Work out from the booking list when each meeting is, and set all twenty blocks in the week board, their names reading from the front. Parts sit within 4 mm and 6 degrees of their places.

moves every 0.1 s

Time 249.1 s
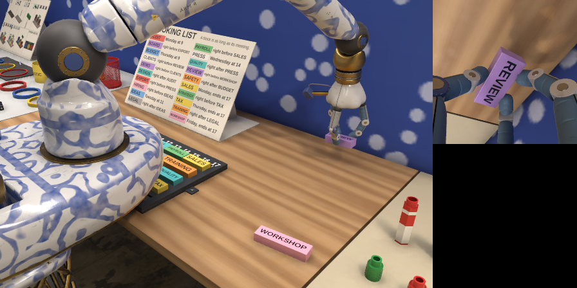C526 R576609487508599508566488574033t500470647i518512647m482512646e509506446

R449499506499501502500
R450500506
R450500506
R450499506
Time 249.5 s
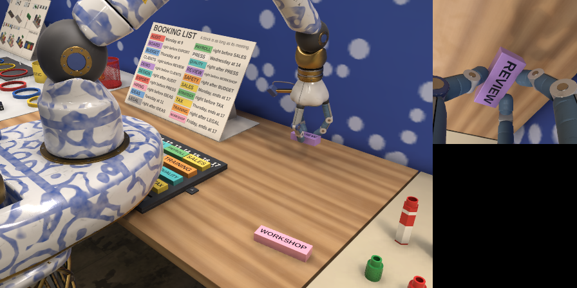C526 R557609489508599508567489573033t500470647i518512647m482512646e499492448

R450499506
R450500507
R450500507499501502500
R450500506
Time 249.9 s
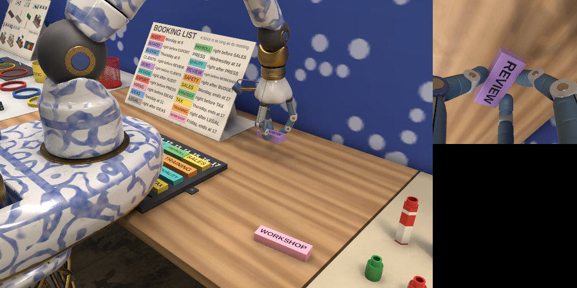C526 R532608492507600507568490573033t500470647i518512647m482512646e489484452

R450500506
R450500506
R450500506
R451500506499500501500
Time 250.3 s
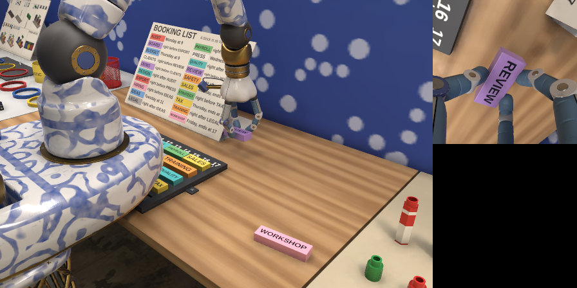C526 R511609494506600507568491573033t500470647i518512647m482512646e478478456

R451500506
R452500506
R457500505500501501500
R464499505
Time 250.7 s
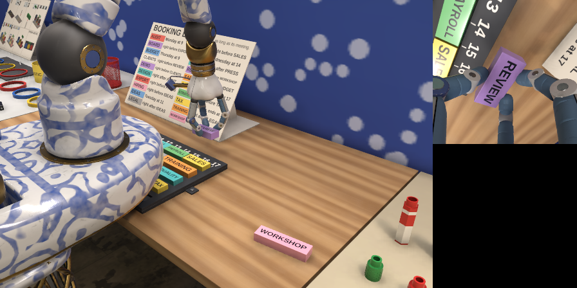C526 R492609496506600506568491573033t500471647i518512647m482512646e466474460

R471499503
R480500502
R488500501
R494499501
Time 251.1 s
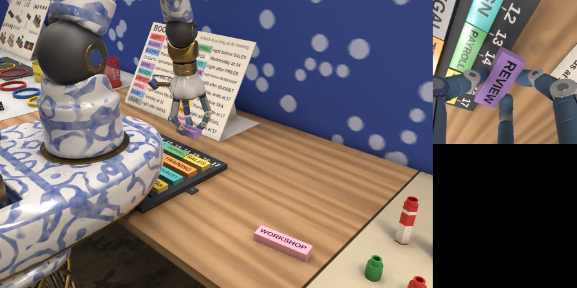C526 R481609497506600506569491572033t500471647i518512647m482512646e460473462

R498499500
hold
hold
hold
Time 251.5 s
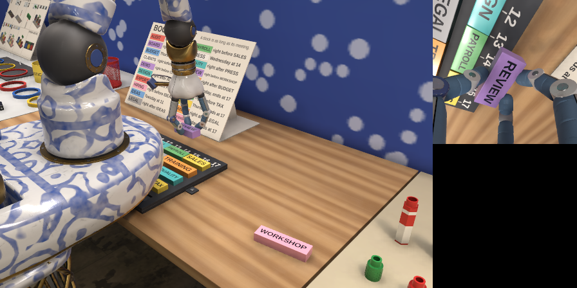C526 R480608497506600506569492572033t500471647i518512647m482512646e460473462

B493500500
B479500500
B465500499
B454501499
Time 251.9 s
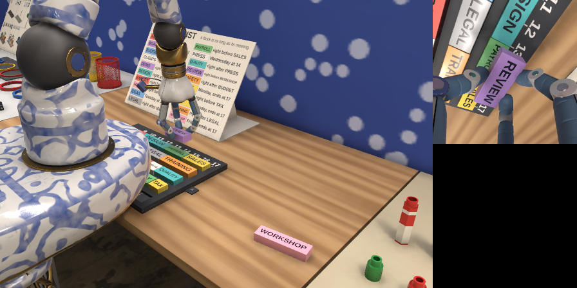C526 R473608489505600506569492572033t500471647i518512647m482512646e454473456

B447501499
B442501499
B441500499
B445500499
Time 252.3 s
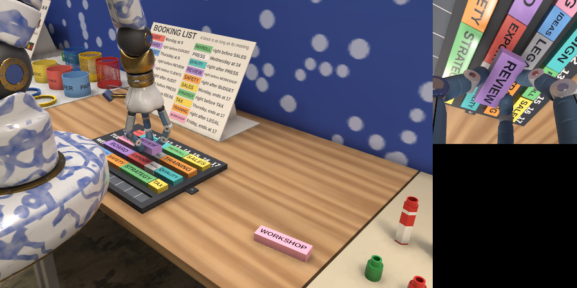C526 R456608471506600506569492572033t500471647i518512647m482512646e438473438

B453501499
B464501500
B477500500
hold
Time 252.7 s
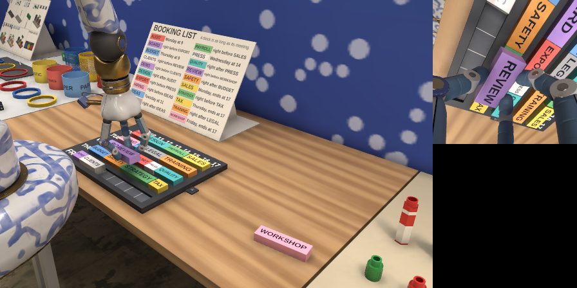C526 R447608462506600506569491572033t500471647i518512647m482512646e427473427

hold
hold
hold
hold
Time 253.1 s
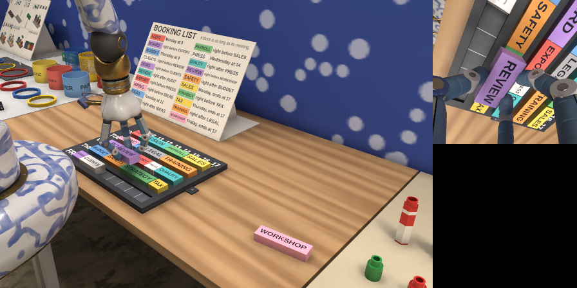C526 R447608461506600506569492572033t500471647i518512647m482512646e427473426

hold
R484502498
R469507496
R474519496500499500500
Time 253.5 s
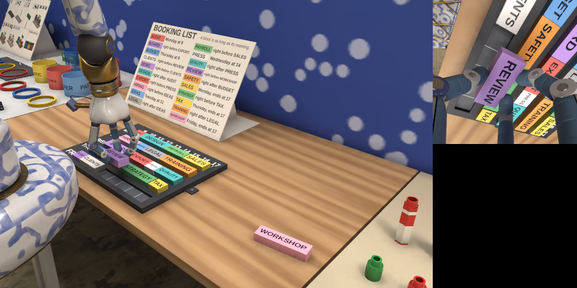C526 R439611461506600506569492572033t500471647i518512647m482512646e423473428

R487529498
R496521499
R498507499
R499500499
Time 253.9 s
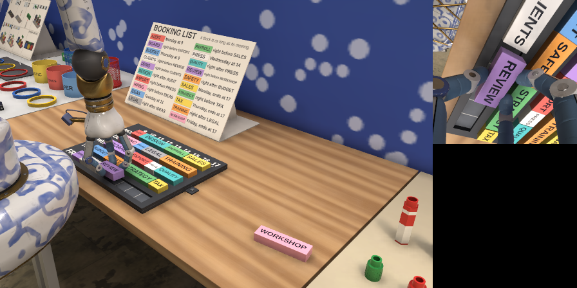C526 R437618460505600506568492572033t500471647i518512647m482512646e423478435

hold
hold
R499501500501500501500
R498502501502500501500
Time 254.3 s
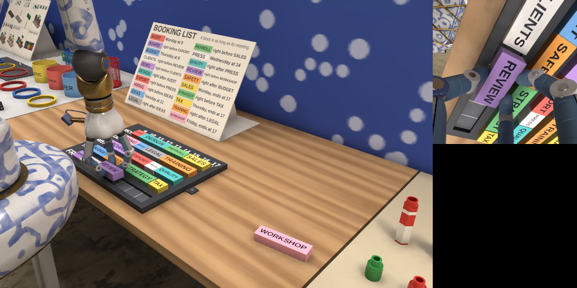C526 R437618460505600507568492572033t500471647i518512647m482512646e424478435

R498503501503500501500
R498502501503500501500
R499501500
hold
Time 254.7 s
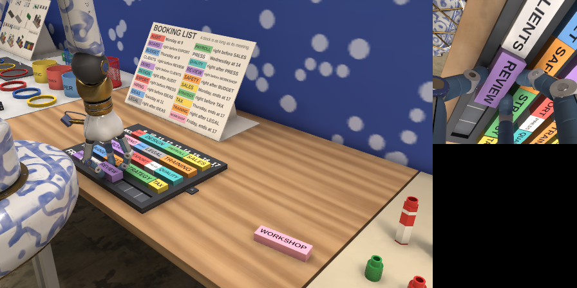C526 R436619461504599510568490572033t500471647i518512647m482512646e426478435

hold
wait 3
R499500499
hold
hold
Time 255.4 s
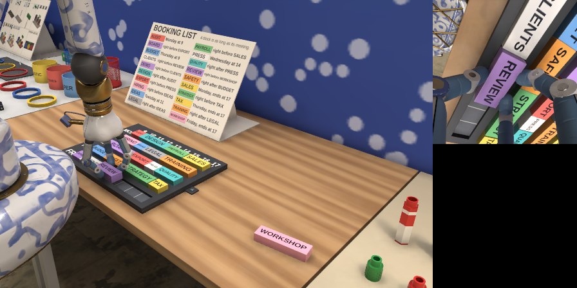C526 R436619460504599510569490572033t500471647i518512647m482512646e426478435

hold
hold
R501500501
hold
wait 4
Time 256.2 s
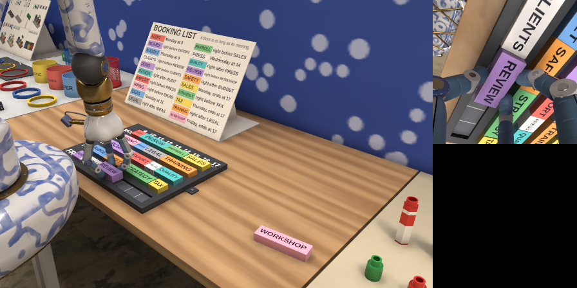C526 R436619461504599510569490572033t500471647i518512647m482512646e426479435

R499500499
R499501499
R500502500
hold
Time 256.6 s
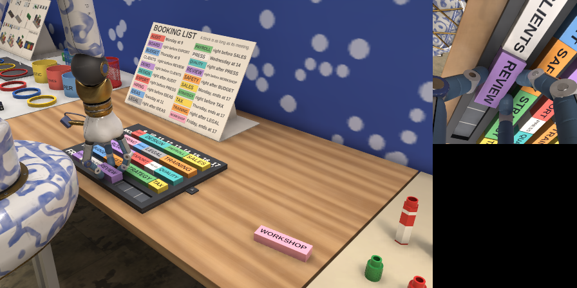C526 R436620461504599510568490572032t500471647i518512647m482512646e426479436

R500501500
R500501500
hold
R499501500
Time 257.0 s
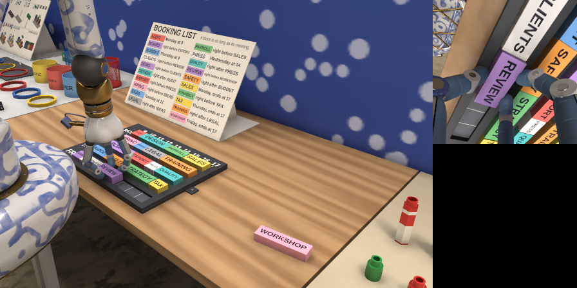C526 R436620461504599510569490572032t500471647i518512647m482512646e426479436

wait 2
Ri500497499
Ri501497499
Ri501496499
Rt500509497i501495498
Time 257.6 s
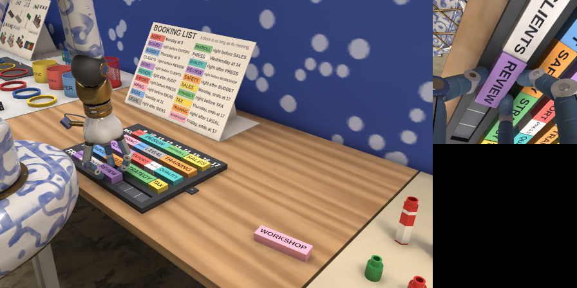C526 R436621461504599510568490572033t500471647i519512647m482512646e426479436

Rt500507498i500494498
Rt500506498i499493498
Rt500493500i505498499m497502499
hold
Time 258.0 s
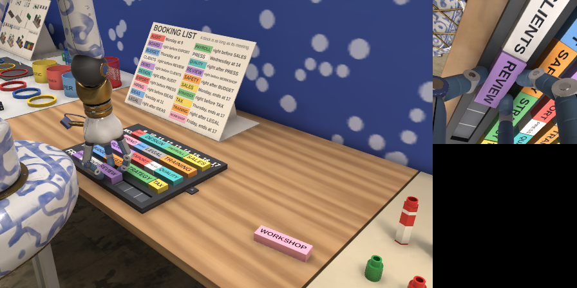C526 R436621461504599510569490572033t500469647i519512646m482512646e426479436

Rt500493500i505500500
Rt500492500i505503501m497502500
Rt500491501i503505502m499501501
Rt500492501i501506502
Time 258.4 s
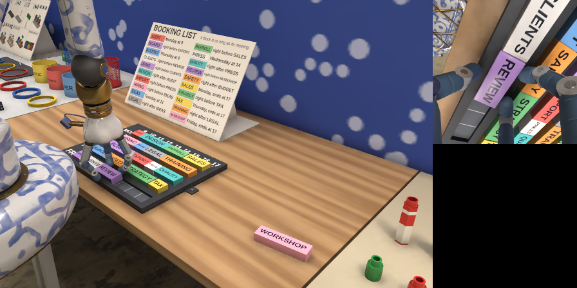C526 R436621461504599510569490572046t500460647i524513646m479514645e426479436

Rt500498500i499502501m500500501
Rt500502500i498499500
Ri496497499
Ri497498499
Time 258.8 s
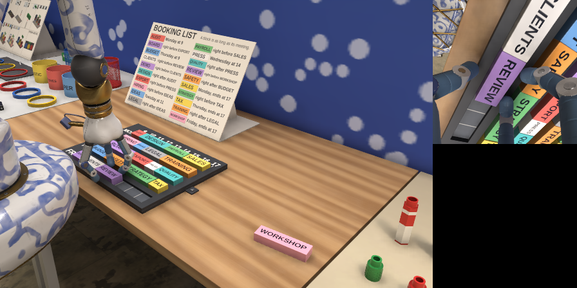C526 R436621461504599510568490572047t500459647i523515647m479515646e426479436

Ri499499500
hold
hold
R500495500
R500490499
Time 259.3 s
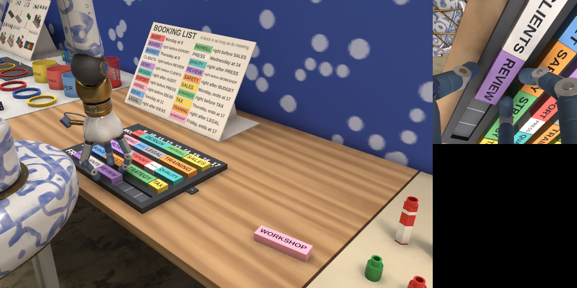C526 R436619461504599510569490572046t500459647i522514647m479514646e425479436

R502484498t500499500m500499500
R507479496m499499500
R518480490499499500500t500498499i501499499
R530485482
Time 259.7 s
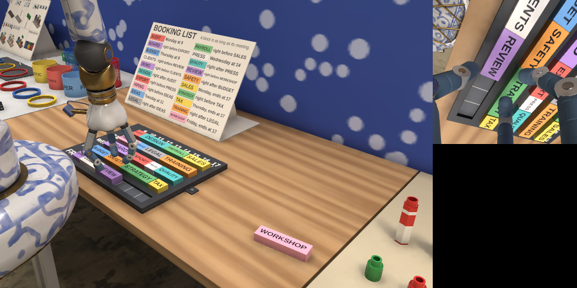C526 R441611457504599510568490573046t500458647i522513647m478513646e426473427

R538493477500498500500m499500500
R542497474500498499500t500499500
R543499474500498499500
R543499475499497499500
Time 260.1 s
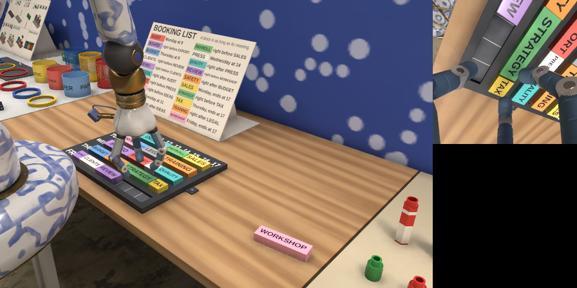C526 R459610447504599510566490575048t500457646i523513646m478514646e438472416

R544499474
R544500474500498499500
R544500474500498499500
R543500474500498499500
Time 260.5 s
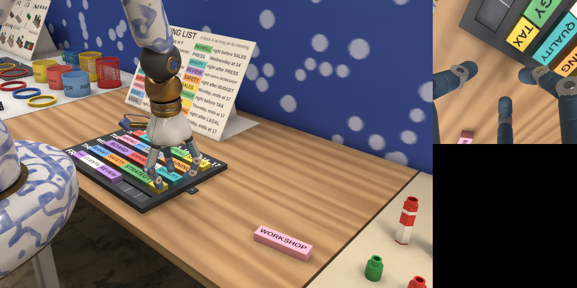C526 R478610436504599510563490577048t500457646i523513646m477514646e449474405

R542500474499498499500
R543500474499498499500
R544499474500498499500
R544499474500498499500
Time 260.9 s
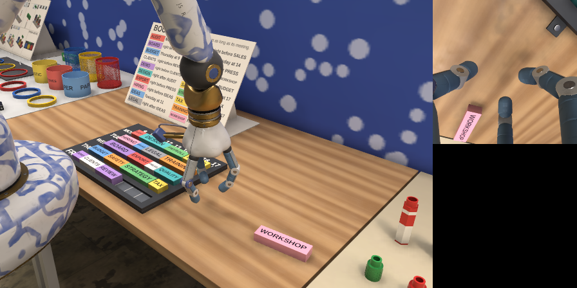C526 R497610424505599510560490579048t500457646i523513646m477514646e458478394

R543500475500498499500
R543500476500498499500
R542500476500497498500
R542500475
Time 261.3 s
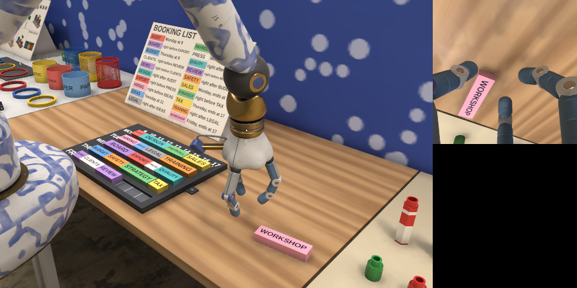C526 R516610414505599510557489582048t500457646i523513646m477514646e465484384

R540501475499498499500
R537504477
R528509484
R519513490
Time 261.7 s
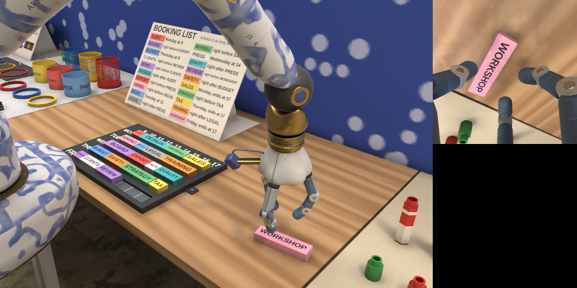C526 R530613405505599509556489582048t500457646i523513646m477514646e472493378

R509513495500500499500
R503510498
R500505499
hold
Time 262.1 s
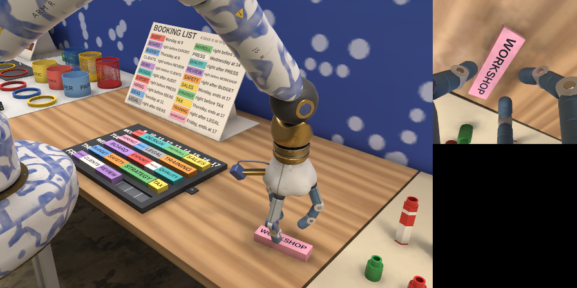C526 R532616404506599509555489583048t500457646i523513646m477514646e474496377

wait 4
R500500501
hold
hold
hold
R500501500
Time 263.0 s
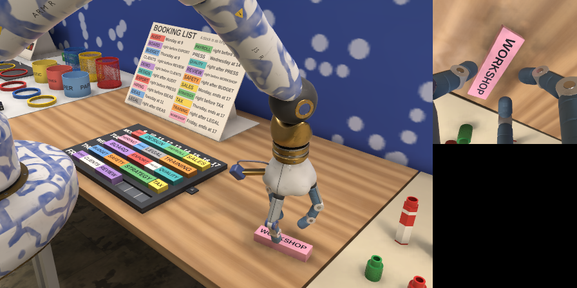C526 R532616405506599509555489582048t500457646i523513646m477514646e474496378

R500504499
R500507499
R499509499
R499510499
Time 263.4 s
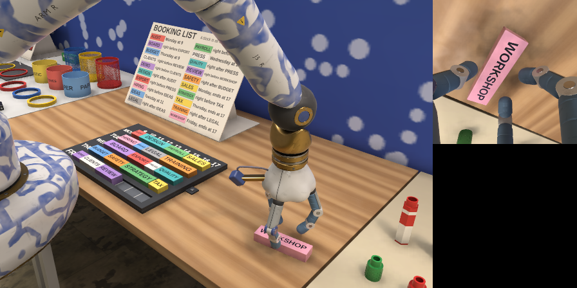C526 R531619404506599509555489582048t500457646i523513646m477514646e476498378

R499510498
R500508499
R500506500
hold
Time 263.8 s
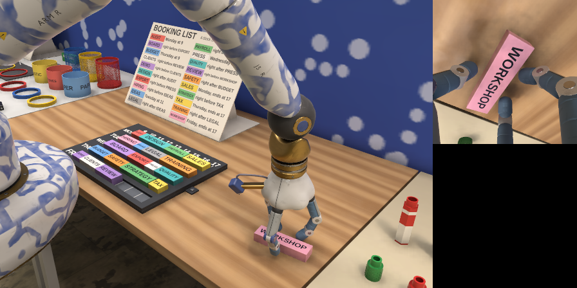C526 R531623404506599509555489582048t500457646i523513646m477514646e477500378

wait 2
Rt500506501i497499501m503498501
hold
Rt500506500m503498500
Rt500507500i497498500m503498500
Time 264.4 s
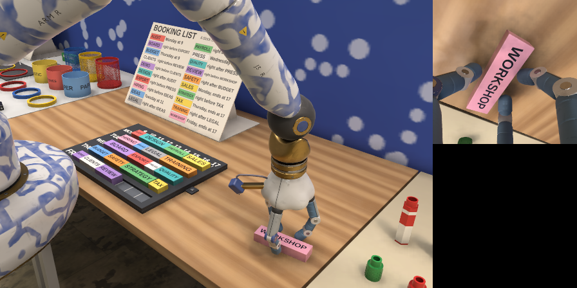C526 R531623404506599509555489582041t500463647i521512647m480512647e477500378

Rt500507499m502498499
Rt500507500
Rt500507499
Rt500507499i498498499
Rt500508499i497497498m502498499
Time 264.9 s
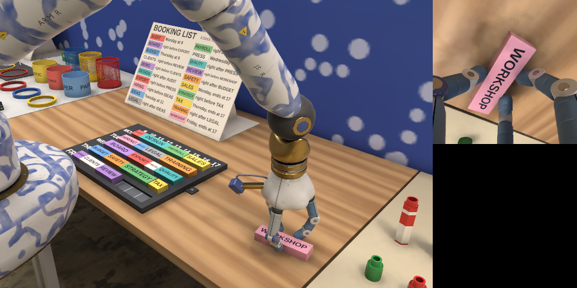C526 R531623404506599509555489582035t500469647i519512647m481512647e477500378

Rt500508498i497495498m502496499
Rt500509498i497494498m503494499
Rt500510497i497492498m503493498
Rm503492498
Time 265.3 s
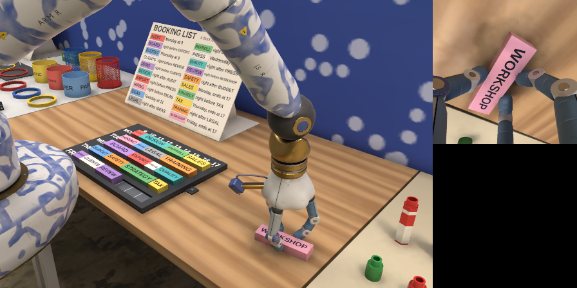C526 R531623404506599509555489582033t500470647i518512647m482512647e477500378

R500496500
R500491500
R499484500
R497478501
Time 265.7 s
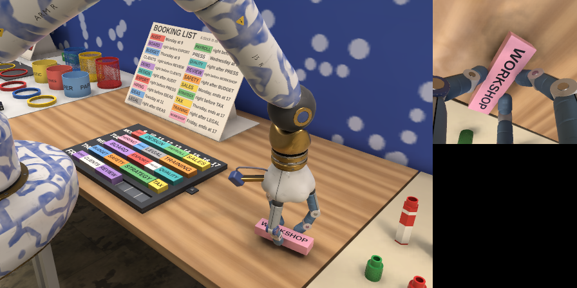C526 R531618404506599509555489582033t500470648i518511647m482511647e475498378

R489473505500501500500
R479474510
R469482517500502501500
R462491521499503501500
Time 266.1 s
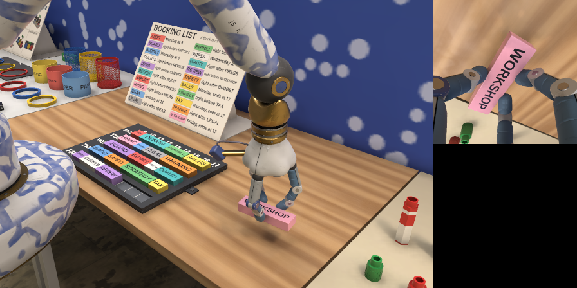C526 R521609409506599509558489581033t500470648i518511647m482511647e468487380

R459497522
R459499522499502501500
R458499523500503501500
R458500523500502501500
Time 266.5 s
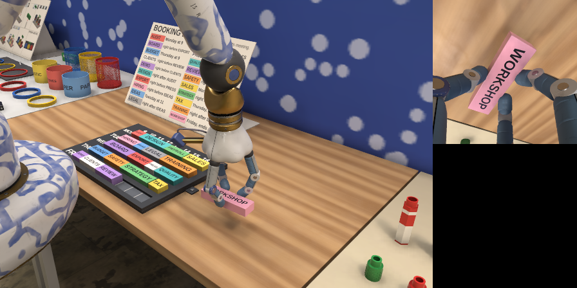C526 R503608419507599508561490579033t500470648i518511647m482511647e460479389

R457500523499502502500
R457500523499502502500
R458500523499502501500
R460499522499502501500
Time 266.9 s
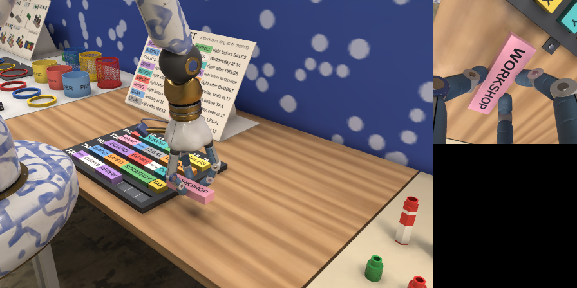C526 R484608429506600506563492577033t500470648i518511647m482511647e452475399

R460499522500503501500
R459500522500503501500
R459500522499502501500
R459502522499502501500
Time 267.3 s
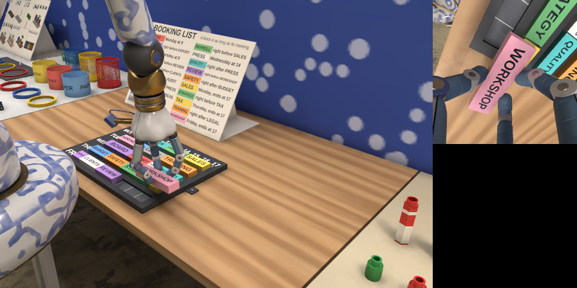C526 R466608438505600505566493575033t500470648i518511647m482511647e442472410

R462505521500502501500
R466509518
R477515512
R488519507500500501500
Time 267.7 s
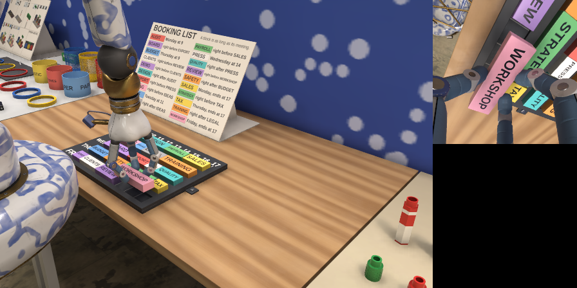C526 R454614445505600505567493574033t500470648i518511647m482511647e436473420

R496517502
R500512500
hold
R500501500
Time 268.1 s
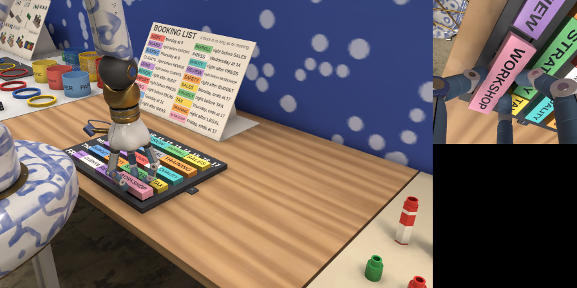C526 R454618445504600505567494574033t500470648i518511647m482511647e438477425

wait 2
R499501501
R498502501
R497502502
R497502502
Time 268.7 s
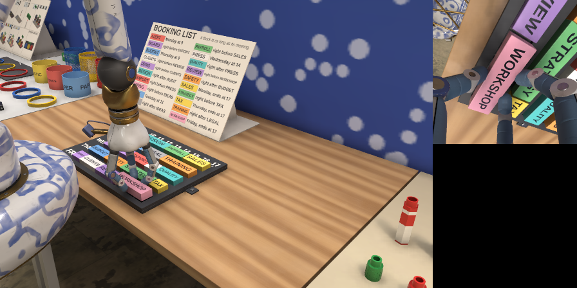C526 R453619445504600505567494574033t500470648i518511647m482511647e438477426

hold
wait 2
R500500500
R501500500
R501501500
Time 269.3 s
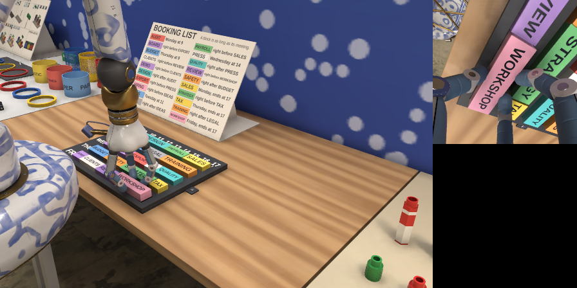C526 R453619446504600505567494574033t500470648i518511647m482511647e438478427

hold
R500501500
R500501500
hold
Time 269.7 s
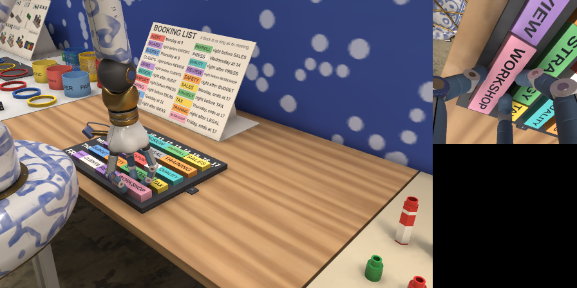C526 R453620446504600505567494574033t500470648i518511647m482511647e438478427

R501501500
hold
hold
R500500500i500499500m500500499
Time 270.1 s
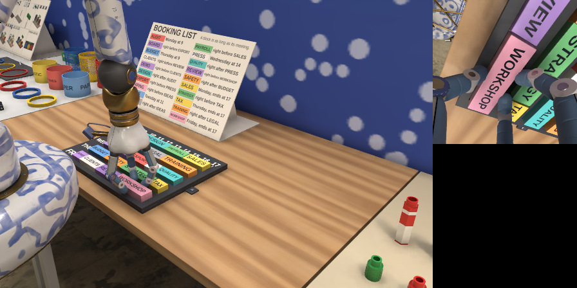C526 R453620446504600505567494574033t500469648i518511647m482511647e439479428

hold
hold
R500500500500500499500t500508498i500496499m500497499
Rt500506498i499494498m501495499
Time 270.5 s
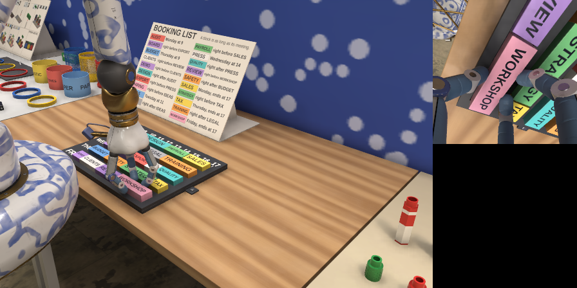C526 R453620446505600505567494574034t500470647i518513647m481513646e438479428

Rt500505498i499493498m501493499
R501500500
hold
Rt500494500i503502500m497502500
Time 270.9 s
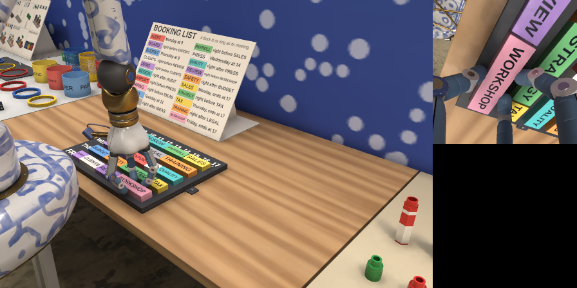C526 R453620446505600505567493574033t500469648i519510646m482510646e438479428

Rm498502499
Rt500495499i502503499m498503499
Rt500494500i503503500m497503500
Rt500494499i502501500m497501500
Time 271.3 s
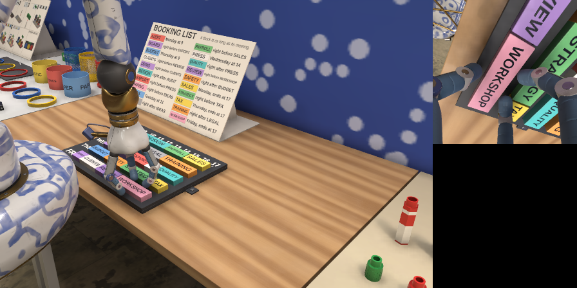C526 R453620446505600505567493574042t500462647i521513646m480513646e438479428

Rt500493500m498500501
hold
Rt500498500
hold
Rt500501500
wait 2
R500498500
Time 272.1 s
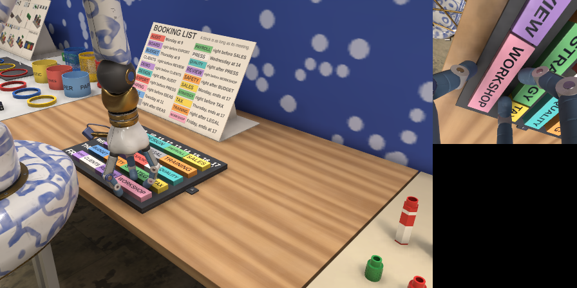C526 R453620446505600505567493574048t500457647i522513646m478513647e438479428

R500497500
R500495500
R500492500
R500489499
